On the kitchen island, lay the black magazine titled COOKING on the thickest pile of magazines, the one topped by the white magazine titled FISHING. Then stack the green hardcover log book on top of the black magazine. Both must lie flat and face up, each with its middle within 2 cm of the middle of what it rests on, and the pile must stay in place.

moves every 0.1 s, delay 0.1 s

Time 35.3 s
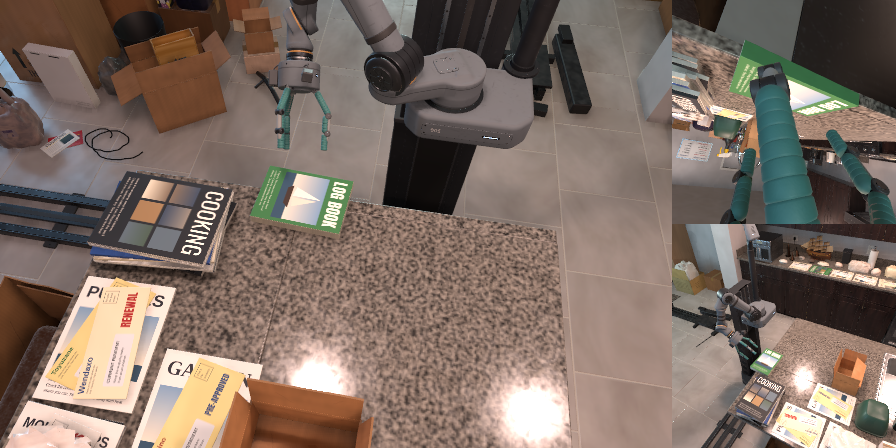C557 R479731457494562422551569551115e498628501

R509522503486501513500
R509524502487501514500
R509524502488501514500
R510524502488501513500
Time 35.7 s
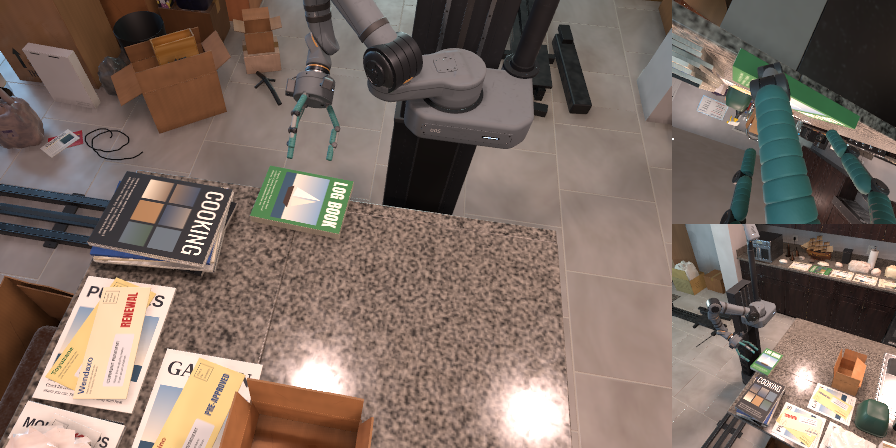C557 R482740458483540410536587532115e493648525

R510524501488501513500
R509520499489500514500
R507515496489499514500
R505511495490499512500
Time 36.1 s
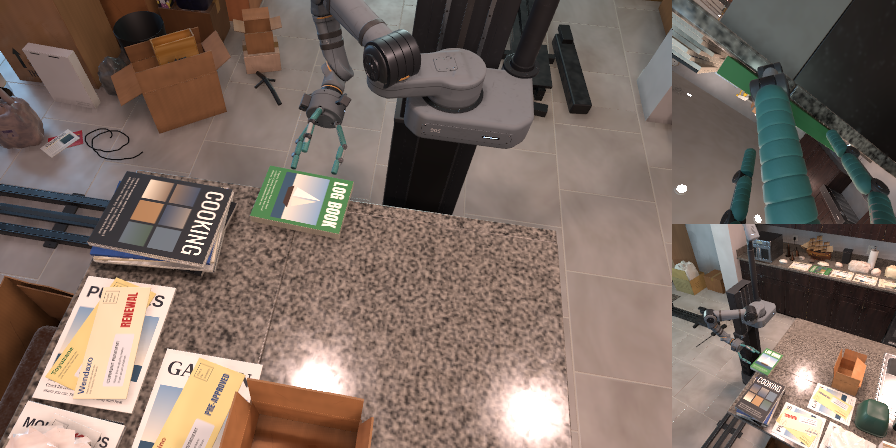C557 R486749458476518405516598514115e496676542

R504509495491499511500
R503507496493499508500
R502505497496500505500
R502503499498500503500
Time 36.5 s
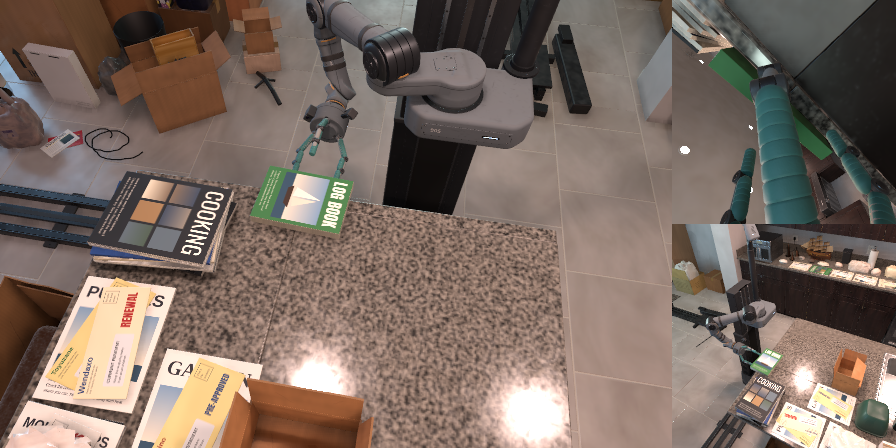C557 R488753456476501403502600500115e496695544

R501501500
hold
hold
hold
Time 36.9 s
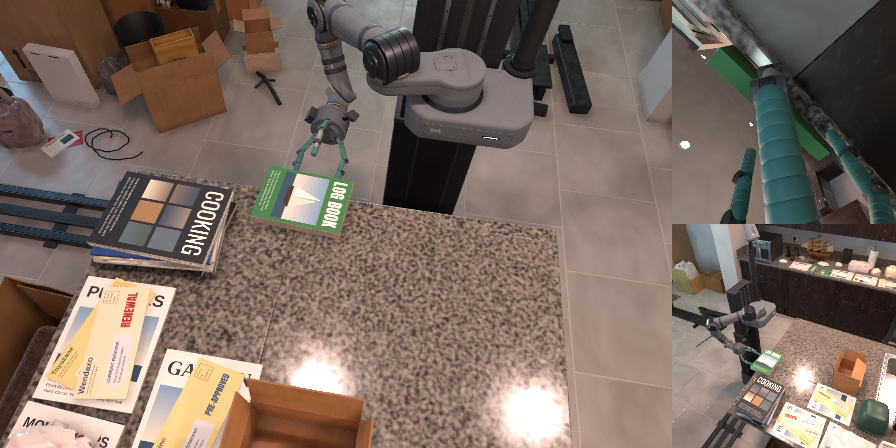C557 R488753456476499403500600499115e497698544

hold
R497500491500500499460
R495501481500500499460
R495501476501500500460
R495501479501500500460
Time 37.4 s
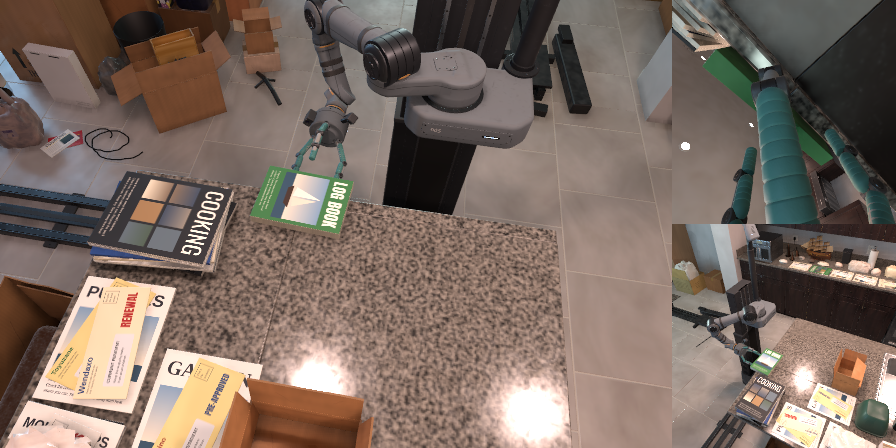C557 R487753452476499403501600499108e494698540

R497500489500500500460
R499500497500500500460
R500500500500501500460
R500500500500500500460
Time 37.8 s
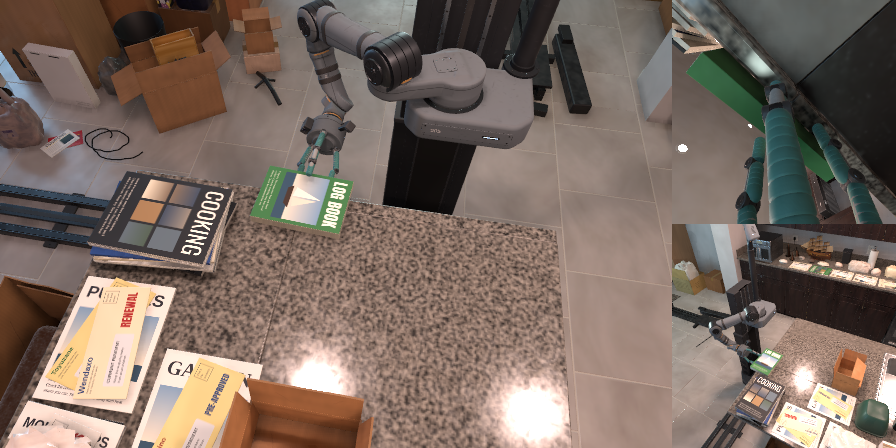C557 R486754447476500403500600500073e491698535

R500500500500500500460
R500500500500500500460
R501500500500500500460
R501500500500500500461
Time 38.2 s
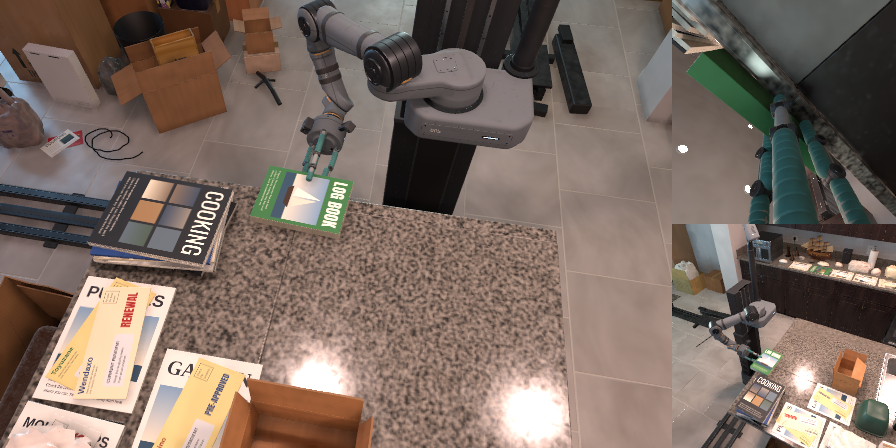C557 R486754447476500403500600500039e491698535

R500499500
R500491499
R499481497
R498469490499499500500
